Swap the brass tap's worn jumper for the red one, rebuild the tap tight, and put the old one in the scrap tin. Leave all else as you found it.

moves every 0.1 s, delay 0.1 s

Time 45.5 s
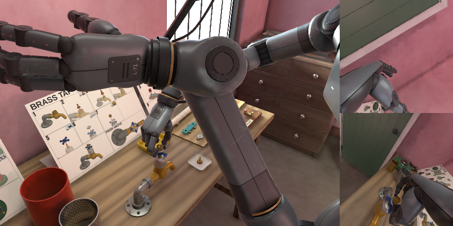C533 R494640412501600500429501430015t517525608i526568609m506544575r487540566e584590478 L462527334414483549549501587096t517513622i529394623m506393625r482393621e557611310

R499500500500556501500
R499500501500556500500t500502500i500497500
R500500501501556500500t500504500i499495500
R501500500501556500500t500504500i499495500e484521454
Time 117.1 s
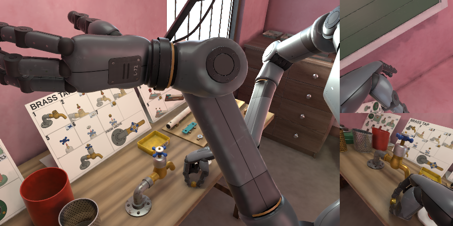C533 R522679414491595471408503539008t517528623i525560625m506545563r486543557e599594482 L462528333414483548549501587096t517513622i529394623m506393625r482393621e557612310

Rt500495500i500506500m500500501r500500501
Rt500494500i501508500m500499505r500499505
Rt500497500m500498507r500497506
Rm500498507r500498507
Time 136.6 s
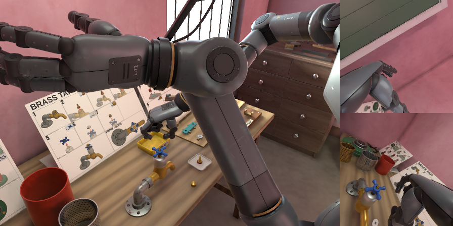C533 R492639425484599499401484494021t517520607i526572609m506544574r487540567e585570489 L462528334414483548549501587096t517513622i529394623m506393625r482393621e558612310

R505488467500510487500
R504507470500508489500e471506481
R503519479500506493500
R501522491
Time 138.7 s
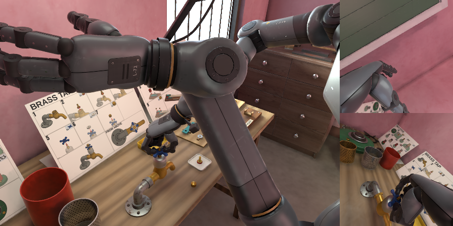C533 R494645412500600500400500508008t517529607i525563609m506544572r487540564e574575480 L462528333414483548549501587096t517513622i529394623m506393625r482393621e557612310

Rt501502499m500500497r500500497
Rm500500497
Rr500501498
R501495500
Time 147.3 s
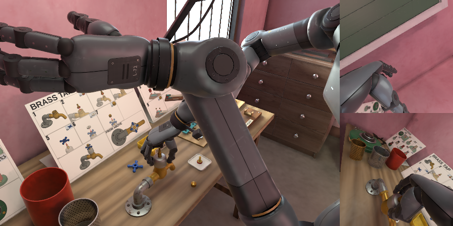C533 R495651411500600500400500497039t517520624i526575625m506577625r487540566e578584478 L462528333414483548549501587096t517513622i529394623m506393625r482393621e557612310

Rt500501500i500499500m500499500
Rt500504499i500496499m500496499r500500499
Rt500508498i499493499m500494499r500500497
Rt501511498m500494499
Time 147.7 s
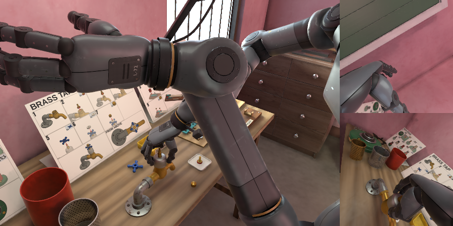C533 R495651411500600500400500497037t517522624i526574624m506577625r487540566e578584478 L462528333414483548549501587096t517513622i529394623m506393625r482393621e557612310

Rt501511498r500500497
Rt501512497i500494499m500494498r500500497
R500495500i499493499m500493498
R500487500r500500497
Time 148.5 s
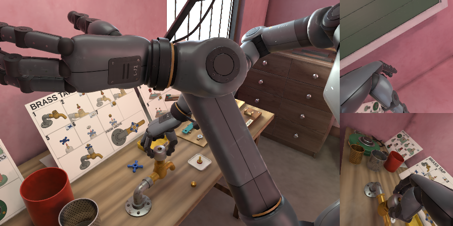C533 R495640411500600500400500497035t517522623i526573625m506576624r487541558e578579481 L462528334414483549549501587096t517513622i529394623m506393625r482393621e557612310

R502471505500498503500r500501498e503483510
R505472513501495508500
R509484522501492511500
R511503530501490514500
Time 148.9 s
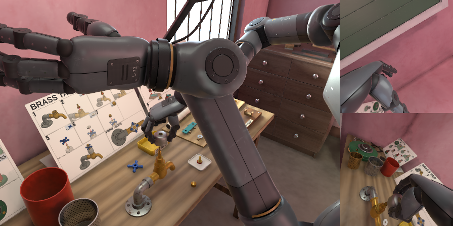C533 R496629416490599500401490490035t517522623i526573625m506576624r486542556e584573487 L462528333414483548549501587096t517513622i529394623m506393625r482393621e557612310

R513521534502489515500
R513531534503488514500
R512538532504487509500
R511543531504486504500
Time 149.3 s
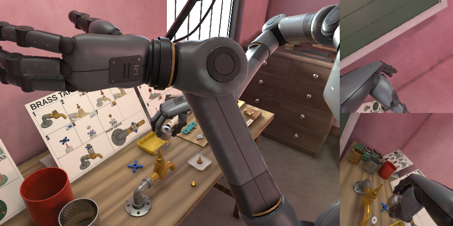C533 R501641430471596501408473472035t517522623i526572625m506576624r486542556e601574493 L463528334414483549549501587096t517513622i529394623m506393625r482393621e557612310

R509544529504485498500e510499502
R508544527503486492500e492490502
R505541524502487488500
R504539519501488486500
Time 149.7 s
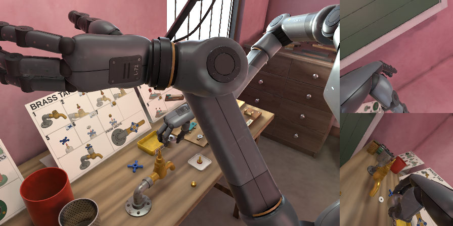C533 R504660442480598500414483452035t517522623i526572625m506576624r486542556e599572493 L463528334414483548549501587096t517513622i529394623m506393625r482393621e557612310

R502537515501490486500
R501535511501492486500
R500528507500494490500
R500517503
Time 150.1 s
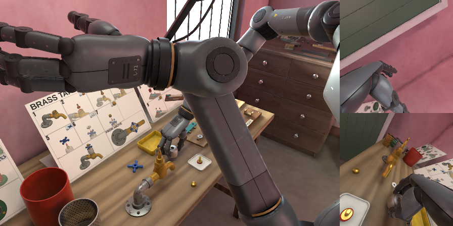C533 R505675447498600499420498441035t517522623i526572625m506576624r486542556e583566489 L462528333414483548549501587096t517513622i529394623m506393625r482393621e557612310

R502510501501499498500t500507499i500497500m500497500
R501504500t500499500i500499500m500499500
R500501500500500500500i500501500m500501500
Rt500498500i500502500m500502500
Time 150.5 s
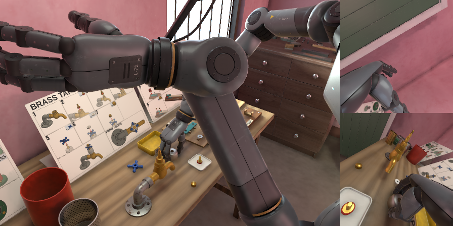C533 R505677447500600500420500440037t517521624i526573625m506576625r486542556e581567488 L463528334414483548549501587096t517513622i529394623m506393625r482393621e557612310

Rt500498500i500503500m500503500
Rt500497500i500503500m500503500
Rt500491500i501508500m500508500r500499504
Rt500490500i501509500m500508500r500498506
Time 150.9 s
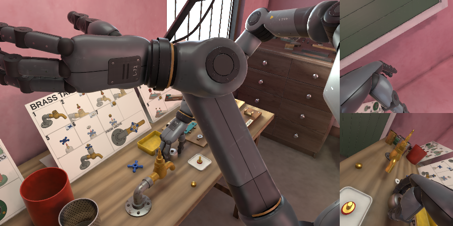C533 R505678447500600500420500440046t517517624i526578625m506581625r487542557e581568488 L462528334414483549549501587096t517513622i529394623m506393625r482393621e557612310

Rm500505500r500498508
Rm500501500
R500497499m500499500r500500504
R500489500
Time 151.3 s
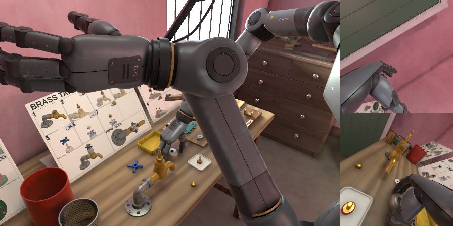C533 R505677447500600500420500440059t516509624i527585625m506586625r487540565e581567488 L462528334414483548549501587096t517513622i529394623m506393625r482393621e557612310

R500480499500501501500
R500472496500505505500r500500501
R500468491500508508500
R499469488500510511500
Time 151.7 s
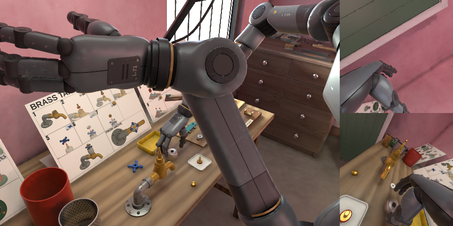C533 R505666445494600500416495445059t516509624i527585625m506585625r487540567e588564492 L462528333414483549549501587096t517513622i529394623m506393625r482393621e557612310

R497472485499512513500t500501500
R496476483498513513500t501506500i500498500m500497500r500500499
R494476481498514512500t500503500i500497500r500500501e524527496
R493475477497516509500t500507500i500497500m500496500r500500499e512522494
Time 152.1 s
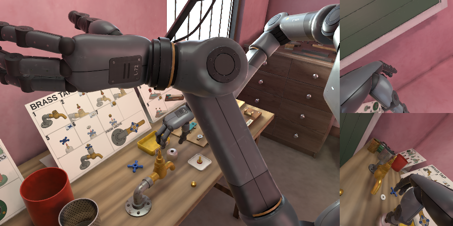C533 R503655438476597501410478462054t517512624i527583625m506583625r487540566e602575493 L463528334414483549549501587096t517513622i529394623m506393625r482393621e557612310

R492474475496517506500t500499500i500499500m500499500r500500501e501517493
R492475473495517501500t500502500i500498500m500498500r500500499
R491476473495516496500t500507499i500495499m500496499r500500498
R491479474496515492500t500499500i500500499m500499500r500500501
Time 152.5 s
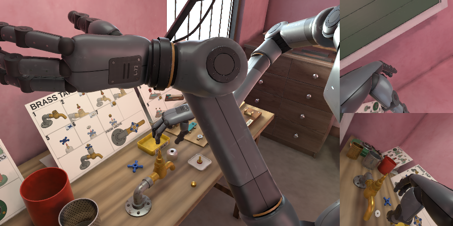C533 R500645428473596501405473484051t517514624i527581625m506581625r487540566e601580491 L463528334414483548549501587096t517513622i529394623m506393625r482393621e558611310

R490481475497514489500t500498500i500499500r500500501
R490482475498513487500m500501500
R491486475498511487500t500499500i500500501
R492495476499510488500
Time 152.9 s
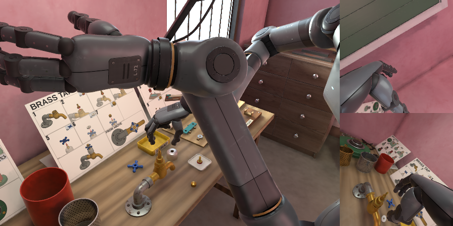C533 R496637416492600500401492507049t517514623i527580625m506580624r487540567e584582483 L462528333414483548549501587096t517513622i529394623m506393625r482393621e558611310

R493506480500508491500
R496519489500505496500e486509486
R499528497500502499500
R501531501
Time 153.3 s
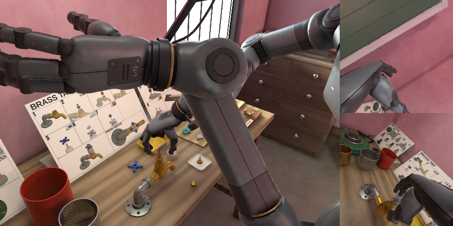C533 R495644411500600500401500516050t517514623i527580625m506580624r487540567e578587476 L462528333414483548549501587096t517513622i529394623m506393625r482393621e557612310

R501528501
R500518500
R500510499t500504500i500496499m500497500
R500504500t500505500i500495499m500496500
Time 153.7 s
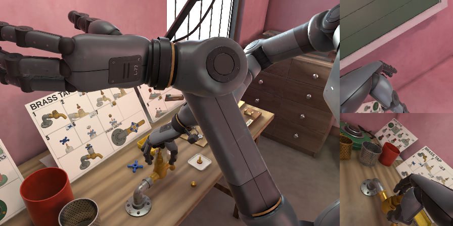C533 R495652411500600500401500516050t517514623i527580625m506580624r487540567e579590475 L462528334414483548549501587096t517513622i529394623m506393625r482393621e557612310

R500502500t500505500i500495500m500496500
Rt500504500i500496500m500496500
Rt500504500i500496500m500496500
Rt500504500i500495500m500496500
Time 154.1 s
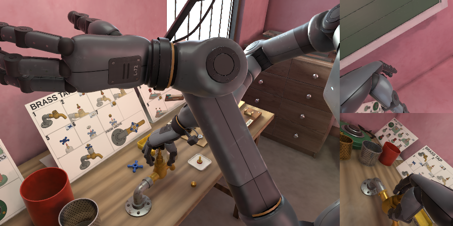C533 R495653411500600500401500516038t517519624i526574624m506575624r487540567e579590474 L462528334414483549549501587096t517513622i529394623m506393625r482393621e557612310

Rt500504500m500496500
Rt500504500i500499500m500496500
Rt500504500i500501500m500501500
Rt500504500
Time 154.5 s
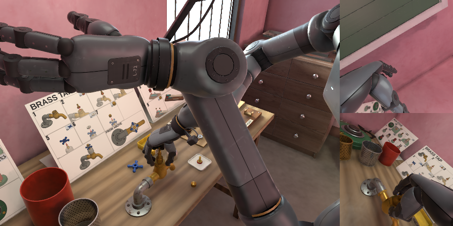C533 R494653411500600500401500516030t517525624i526571625m506572625r487540567e579590474 L462528333414483548549501587096t517513622i529394623m506393625r482393621e557612310

Rt500504500i500501500
Rt500504500
Rt500504500
Rt500499500
Rt502516495i499491498m500492498r500500498
Rt504532487i499483496m500484495r500500497
Rt505541479i498478493m500479492
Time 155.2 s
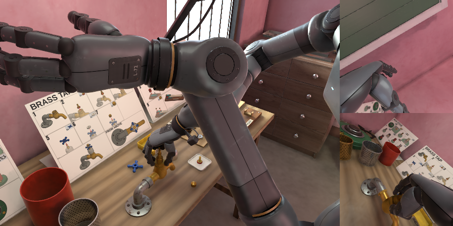C533 R495653411500600500401500516025t517530623i526571624m506572624r487540566e579590474 L462528333414483548549501587096t517513622i529394623m506393625r482393621e557612310

Rr500500497
Rm500479492r500500497
R500499501500497500500r500500497
R500499501500485500500t507539480r500500497
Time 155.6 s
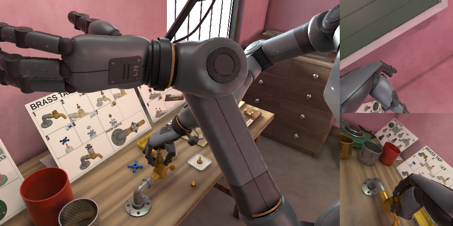C533 R495653411500600500401500515022t516532623i526569624m506572624r487540562e579591474 L462528333414483548549501587096t517513622i529394623m506393625r482393621e557612310

R500499501500473500500m500478491r500500497e502480515
R500499501500468500500
R500499501499467500500t502538480r500501498
R499499502500467500500
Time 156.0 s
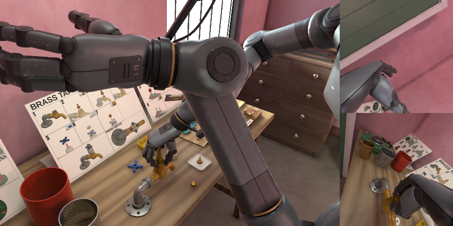C533 R495653411500600500404500472019t521534622i525567623m506571625r487540558e580582481 L463528333414483548549501587096t517513622i529394623m506393625r482393621e558611310

R499499502500466500500
R499499502500468499500t498535481i499483495m500478490r500501499
R499499501500470499500e476460499
R499500501500471500500
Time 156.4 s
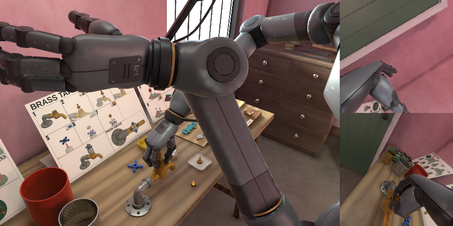C533 R495653411500600501424500436018t523534622i525566623m506571624r487542557e575572483 L463528334414483548549501587096t517513622i529394623m506393625r482393621e558611310

R498500502500473500500t496535482r500501499
R497500502500474500500e481481489
R497500501500474500500e492506492
R495499501500473500500e497523492
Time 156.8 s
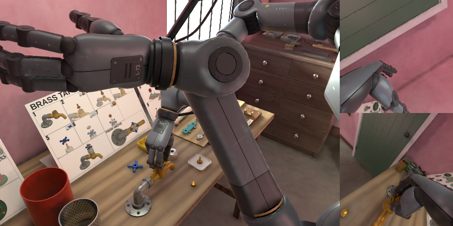C533 R496653412500600500458500409018t518533623i525564623m506571624r486543556e566561479 L463527333414483548549501587096t517513622i529394623m506393625r482393621e558612310

R494500501500466500500t501536481i499487495m500477490e492526485
R494500500500457500500
R494500499500452500500
R494500497500450500500
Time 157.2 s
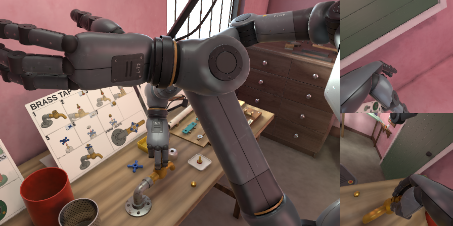C533 R496653413500600500507500400018t517534622i525564623m506572624r486543556e563568474 L463527334414483549549501587096t517513622i529394623m506393625r482393621e558611310

R494500495500450501500
R495500494500450501500t500532485i499489497m500480492e470501449 L498501498
R496500493500451500500t499514495i500495499m500491497e472498446
R497500492501454500500t500499500i500501500m500501500e479499449
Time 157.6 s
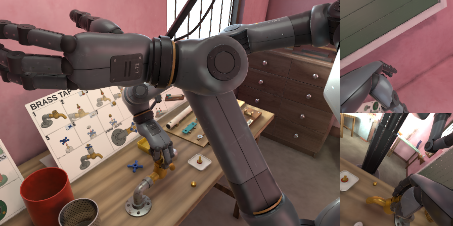C533 R495653414500600499572500430018t517533623i525564623m506572624r486543556e552572456 L463527335414483549549501587096t517513622i529394623m506393625r482393621e558611310

R498499492501485500500t500499500i500501500e493500481
R500499493500526500500t499499500i500502500m500503500e509500524
R502498496499549500500t498500499i500501499m500504500e521499550
R502497498499555500500t498498499i500503500m500505500r500500501e528497555 L501499503
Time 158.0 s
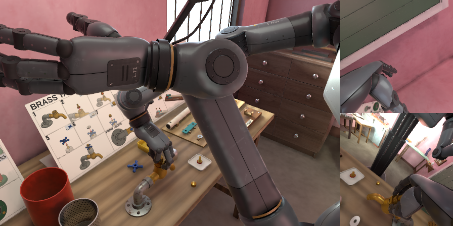C533 R494653412500600501564501423028t519527623i525568624m506574624r486543556e551571456 L462528333414483548549501587096t517513622i529394623m506393625r482393621e558612310

R501497498499556500500t498488499i501511500m500509500r500499505
R501496498499555500500t498484500i501516501m500509500r500497506
R502497499499548500500t499487500m500505500r500498507e527484536 L500500498
R502498500499541500500t500495500i500503500m500500501r500499505e518478525
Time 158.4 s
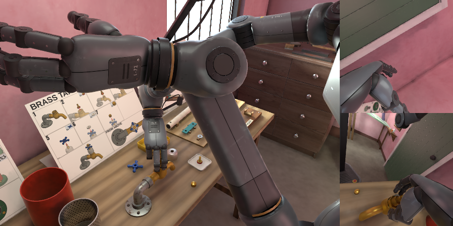C533 R494651411500600501490501400053t516513623i527583624m506584624r487540562e564567475 L462528333414483548549501587096t517513622i529394623m506393625r482393621e557612310

R502499501500536500500i500497500m500497500r500500504
R501500501500533500500t500501501m500496500
R501500499499530501500e513498511
R502499498499527501500m500499500e521520511
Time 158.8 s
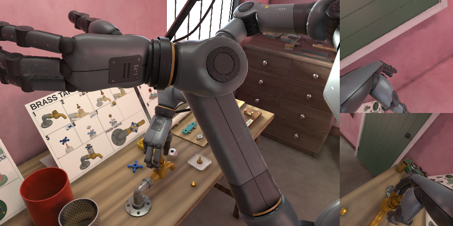C533 R494651412500600500443501418051t517513624i527580624m506580625r487540566e568561481 L462528334414483548549501587096t517513622i529394623m506393625r482393621e557611310

R502500497500527500500i500499500m500499500 L501500499
R501500499500534500500t500506500i499494500m500495500e526542503
R499499500500542500500t500510500i499490500
R499499501501549501500t500505500i500495500m500495500
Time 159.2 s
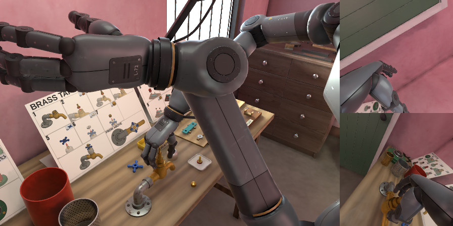C533 R495651411501600499415501448044t516516624i526577624m506577625r487540566e576572483 L463528334414483549549501587096t517513622i529394623m506393625r482393621e558612310

R498498500501553501500t500504500i500496500m500495500
R498499499501556500500t500502499i500499500m500498499e496538471
R498499500501556500500t501514497i499493499m500494498r500500499 L499500499
R498499500502556500500t500503500i500497500m500496500r500500501
